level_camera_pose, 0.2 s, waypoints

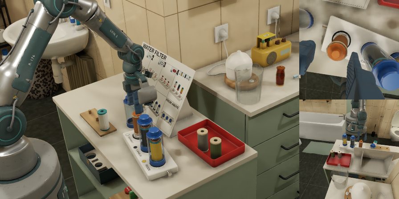R -133 889 1463, 0 100 0, 42 0 -91, 57. Base. Camera 1838, -5 50 86, 100 10 0
R467722616500600500542500409057 B500500500

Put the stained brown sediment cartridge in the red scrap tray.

R467729616500600500542500409057
